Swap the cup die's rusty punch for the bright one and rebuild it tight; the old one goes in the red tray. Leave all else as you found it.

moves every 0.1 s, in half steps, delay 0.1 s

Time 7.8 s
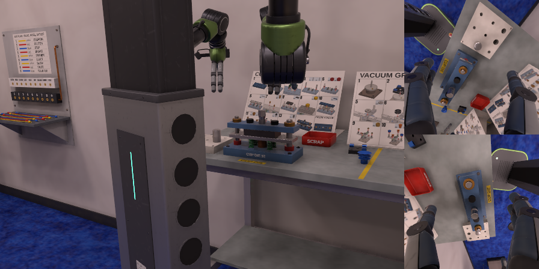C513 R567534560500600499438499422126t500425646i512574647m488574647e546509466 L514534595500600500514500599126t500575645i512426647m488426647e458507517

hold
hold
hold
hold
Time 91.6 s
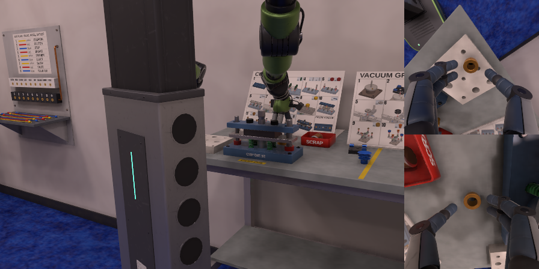C513 R573583595500600500439500421054t500464645i512535646m488535646e551494502 L488575611500600500479500598049t500533645i512467646m488467646e467507512

R499520496 L499522496
R498518498 L499520496
hold
L498506498
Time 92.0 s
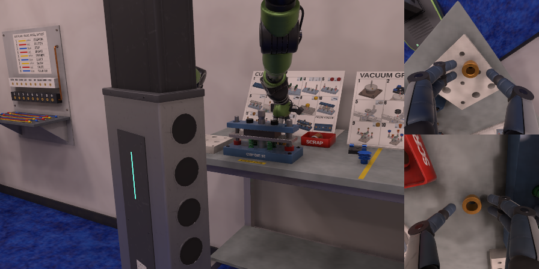C513 R573587595500600500439500421057t500463645i512536647m488537647e552492505 L488580611500600500479500598052t500536645i512466646m488466646e467507512

R501500496
Rt500504500i500495499m500495499 Lt500496500i500504500m500504500
Rt500512500i500488499m500488499 Lt500488500i500512500m500512500
Ri500488500m500488500 L501498496t500488500
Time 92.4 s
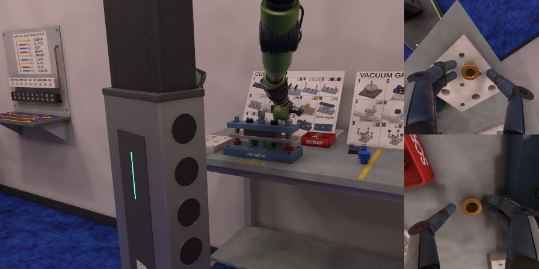C513 R573588595500600500439500421055t500463645i512535647m488536647e552491505 L488581611500600500479500598051t500535645i512466646m488466646e467507512

Rt500512500i500488500m500488500 Lt500488500i500512500m500512500
Rt500512500i500489500m500488500 Lt500488500i500512500m500512500
Rt500511500i500489500m500489500 Lt500498500i500501500m500501500
Rt500504498i500498499m500497499 Lt500494497i500504498m500504498
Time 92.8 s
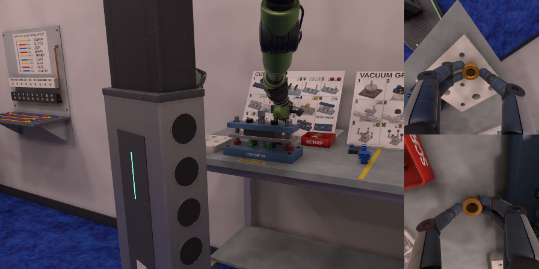C513 R573588595500600500439500421029t500476646i512522647m488522647e552491505 L488581611500600500479500598024t500521646i512479647m488479647e467507512

Rt500509495i500494496m500493496 Lt500488494i500508496m500508496
Rt500514493i500490495m500489495 Lt500486494i500510496m500511496
Rt500513495 Lt500487495i500511496m500512496
Rt500514496i500489497m500487496 Lt500488496
